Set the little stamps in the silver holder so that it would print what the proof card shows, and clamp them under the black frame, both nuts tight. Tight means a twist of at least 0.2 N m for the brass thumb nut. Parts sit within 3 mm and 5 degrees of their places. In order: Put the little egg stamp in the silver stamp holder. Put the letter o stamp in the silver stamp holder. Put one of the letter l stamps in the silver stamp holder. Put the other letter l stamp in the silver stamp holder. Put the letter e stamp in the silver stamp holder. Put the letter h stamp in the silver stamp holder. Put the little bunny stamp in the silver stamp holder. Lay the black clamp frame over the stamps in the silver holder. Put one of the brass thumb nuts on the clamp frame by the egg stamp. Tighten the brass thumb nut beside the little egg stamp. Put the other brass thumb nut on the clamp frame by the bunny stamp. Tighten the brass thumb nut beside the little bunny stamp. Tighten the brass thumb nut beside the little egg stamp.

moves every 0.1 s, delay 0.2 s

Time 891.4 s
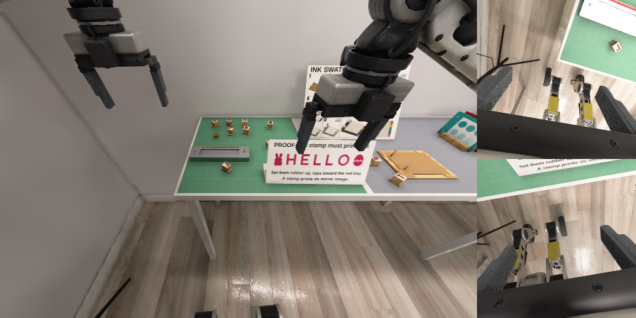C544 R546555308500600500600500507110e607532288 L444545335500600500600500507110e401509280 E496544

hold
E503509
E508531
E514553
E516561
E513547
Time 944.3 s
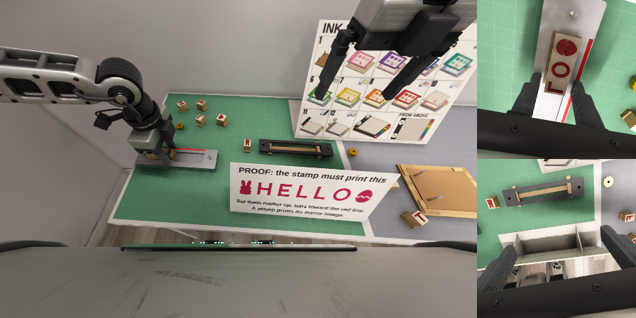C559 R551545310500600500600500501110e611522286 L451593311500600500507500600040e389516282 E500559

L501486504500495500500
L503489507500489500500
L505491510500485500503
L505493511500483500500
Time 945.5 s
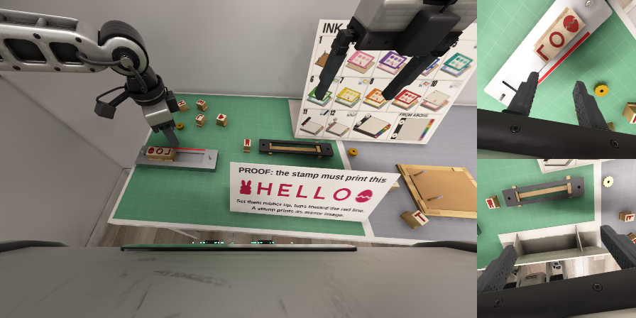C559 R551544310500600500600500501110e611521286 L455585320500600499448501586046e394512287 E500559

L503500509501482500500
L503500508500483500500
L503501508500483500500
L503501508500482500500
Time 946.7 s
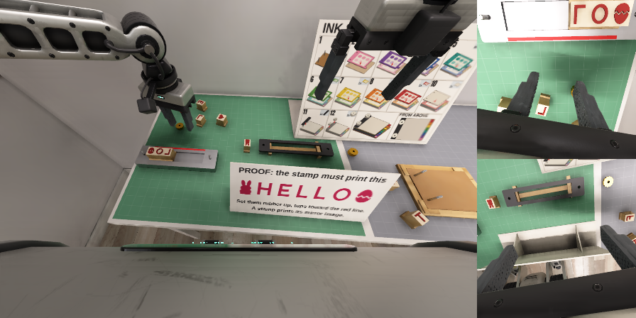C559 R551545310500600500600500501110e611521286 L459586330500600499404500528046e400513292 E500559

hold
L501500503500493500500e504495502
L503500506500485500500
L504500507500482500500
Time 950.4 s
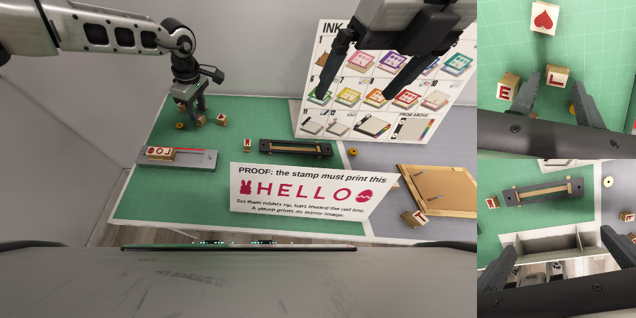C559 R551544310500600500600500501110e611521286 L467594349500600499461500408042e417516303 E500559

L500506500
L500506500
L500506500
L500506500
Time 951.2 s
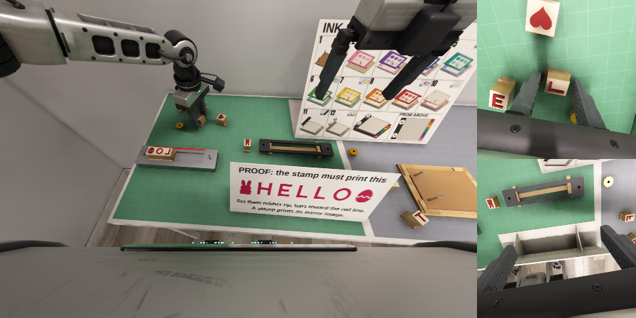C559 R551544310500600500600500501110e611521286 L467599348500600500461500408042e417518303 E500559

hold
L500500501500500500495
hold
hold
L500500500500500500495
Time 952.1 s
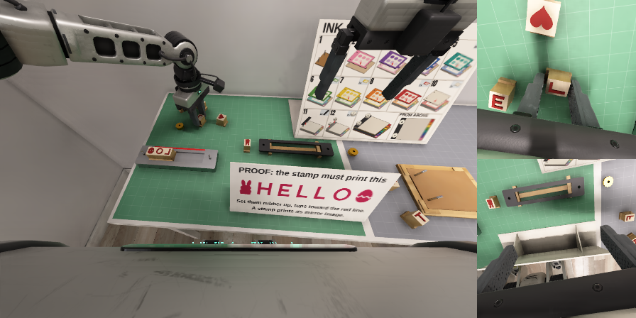C559 R551544310500600500600500501110e611521286 L467599349500600500461500408027e417518303 E500559

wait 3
L500500500500500500495
hold
hold
L500497500
L501494500
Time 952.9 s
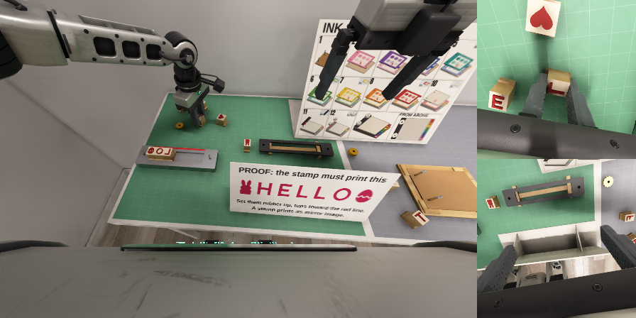C559 R551544310500600500600500501110e611521286 L467599349500600500461500408025e417518303 E500559

L501489500
L501486500
L500482500
L499481499499502500500
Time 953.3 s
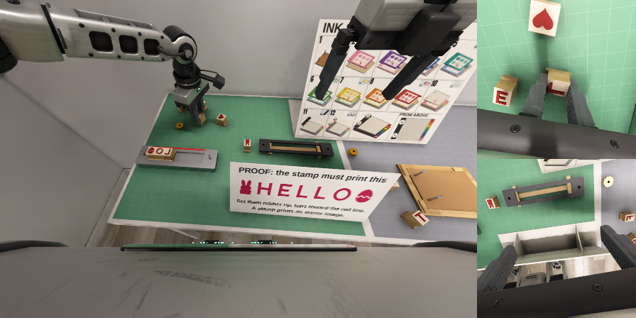C559 R551544310500600500600500501110e611521286 L467595349500600500461500408025e417516303 E500559

L498483496499508500500
L498486492500514500500
L498488490500517500500
L498490490500517500500
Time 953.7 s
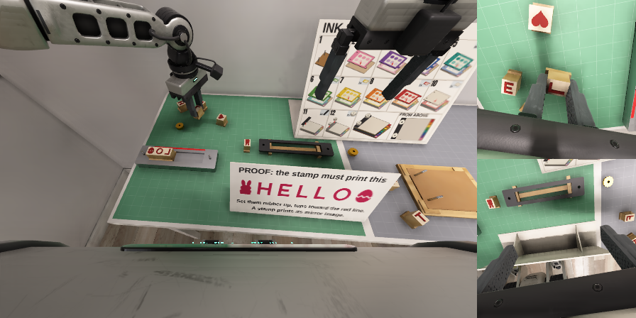C559 R551544310500600500600500501110e611521286 L466588347500600500451500413025e415513301 E500559

L498493491500517500500
L499496492500518500500
L499499492499518500500
L499500492499517500500
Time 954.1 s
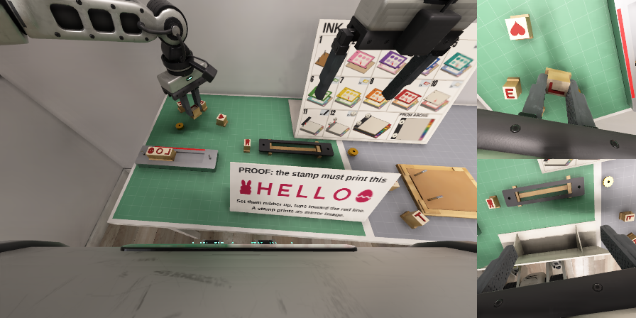C559 R551544310500600500600500501110e611521286 L466585343500600500430500429025e411511299 E500559

L499500492500517500500
L499499492500517500500
L499499492500517500500
L498500492500518500500
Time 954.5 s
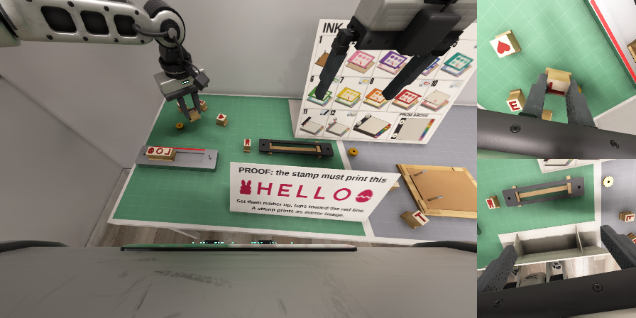C559 R551544310500600500600500501110e611521286 L465584340500600500414500449025e409511298 E500559

L498500492500518500500e496496497
L499500492500517500500
L499499493500517500500
L498499493500517500500
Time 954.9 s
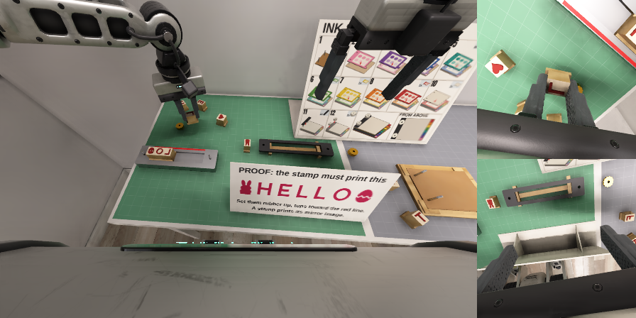C559 R551544310500600500600500501110e611521286 L465584336500600500404500473025e407511297 E500559

L498500492500517500500
L498500492500518500500
L498500492500518500500
L498499492499517500500
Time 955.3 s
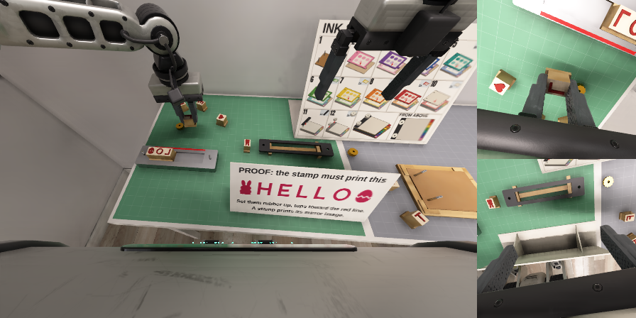C559 R551545310500600500600500501110e611522286 L464584333500600500400500499025e405511296 E500559

L498499493499517500500
L499499493500516500500
L499500495500510500500
hold
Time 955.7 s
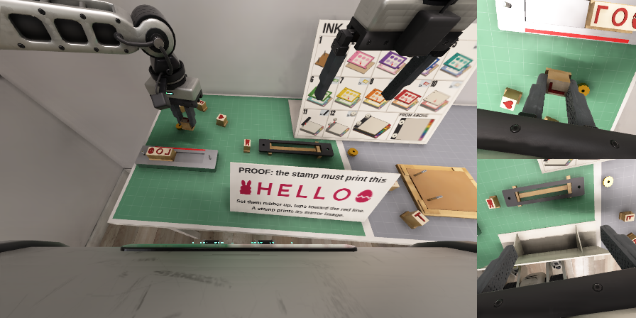C559 R551545310500600500600500501110e611522286 L463584330500600499403500525025e403511294 E500559

hold
L500500500500500500500
L500500499500501500500
L499499497500507500500
L499499494500514500500
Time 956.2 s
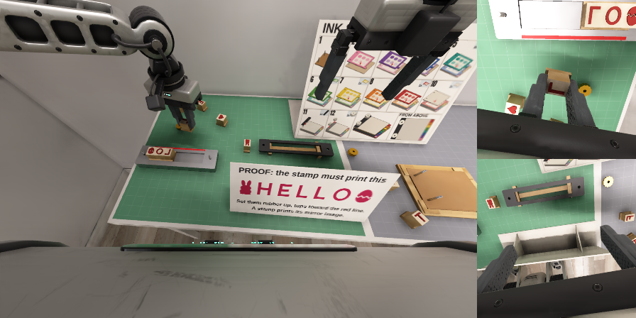C559 R551545310500600500600500501110e611522286 L463584329500600499404500528025e403511294 E500559

L499499493500517500500
L499500493500518500500
L499500493500518500500
L498500492500517500500
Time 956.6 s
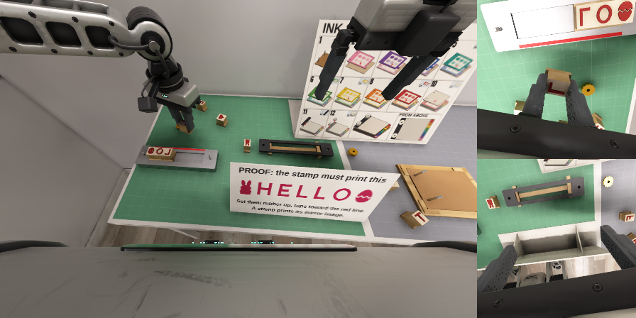C559 R551545310500600500600500501110e611522286 L462584327500600499412500547025e401512293 E500559

L498500492500517500500e495498496
L498500492500517500500e495498496
L498500492500517500500e497498497
L499500492500518500500
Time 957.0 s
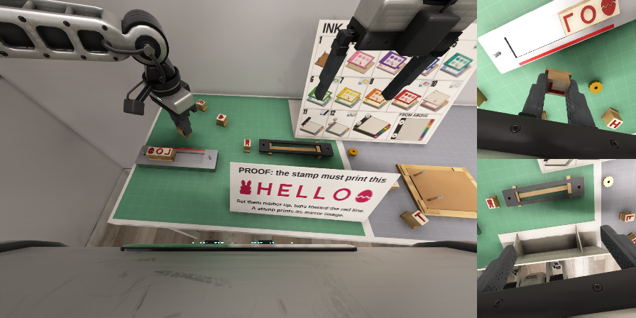C559 R551545310500600500600500501110e611522286 L462584324499600500427500568025e399511292 E500559

L499499492499518500500
L498499493499517500500
L498499493500517500500
L498499493500517500500
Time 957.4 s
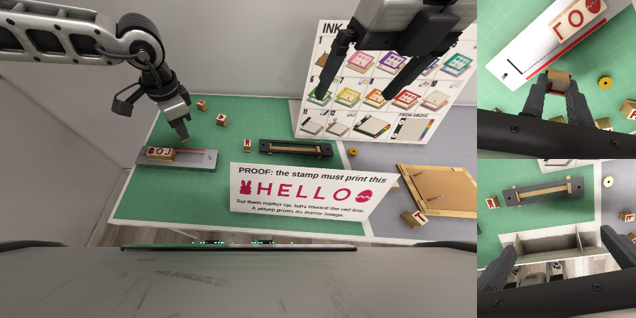C559 R551545310500600500600500501110e611522286 L461583320499600499447500585025e398511290 E500559

L499499492500517500500
L499500492500518500500
L498500492500518500500
L498500492500517500500
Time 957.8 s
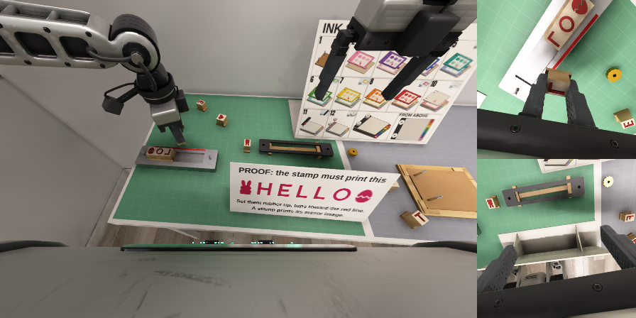C559 R551545310500600500600500501110e611522286 L461583317499600500471500596025e396512289 E500559

L498503489500517500500
L497506487499517500500
L496510489499513500500
L496513493500508500500e498503498
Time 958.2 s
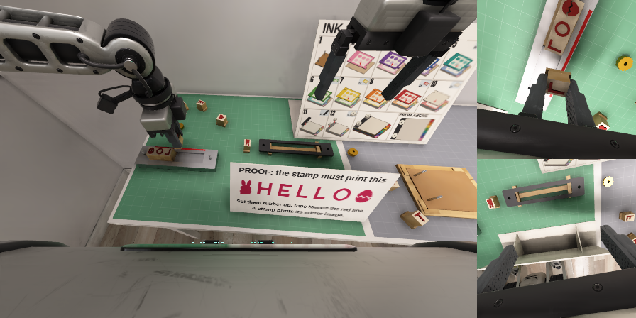C559 R551545310500600500600500501110e611522286 L460584313499600500497500600025e394513287 E500559

L497515497
L497513500
L497511500
L498508500
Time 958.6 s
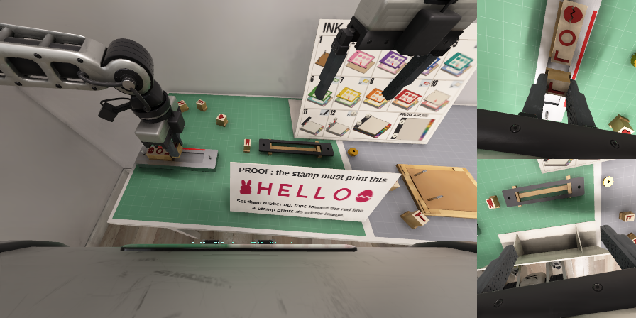C559 R551544310500600500600500501110e611521286 L458589310499600500507500600025e393515287 E500559

L499504500
L499502500
hold
hold
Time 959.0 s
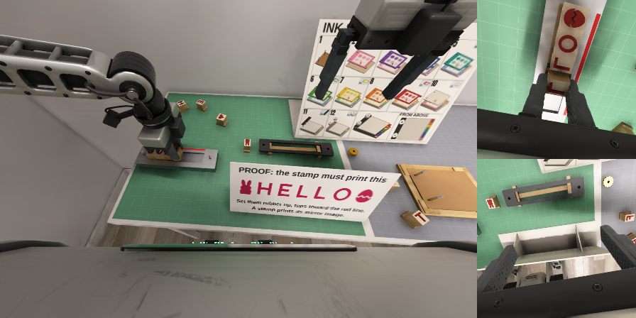C559 R551544310500600500600500501110e611521286 L458592310499600500507500600025e393516287 E500559

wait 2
L500501500
hold
L500501501
hold
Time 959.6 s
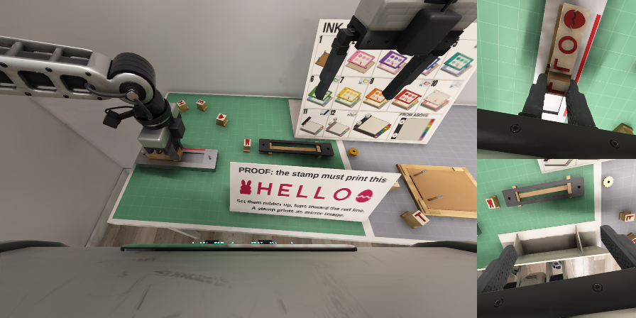C559 R551544310500600500600500501110e611521286 L457593310499600500507500600025e393516287 E500559

L500501500500500499500
L499501500
L499501500
L499502500
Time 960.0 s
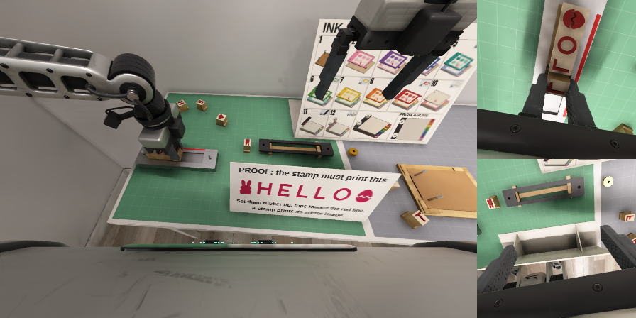C559 R551544310500600500600500501110e611521286 L457593310500600500507500600025e393516286 E500559

L500503500
L500504500
L500504500
L500503500
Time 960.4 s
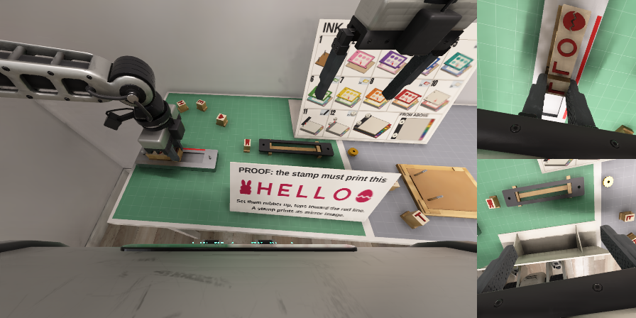C559 R551544310500600500600500501110e611521286 L457594311500600500507500600025e393517286 E500559

L500503501
hold
hold
L500501500
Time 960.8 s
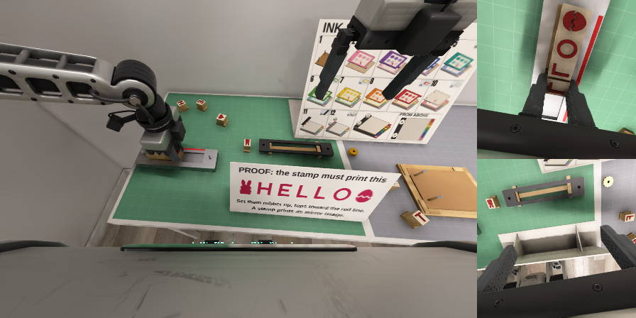C559 R551544310500600500600500501110e611521286 L457595311500600500507500600025e393518287 E500559

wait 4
L499501500
hold
hold
L498501500
L498501500500499501500
L498501500
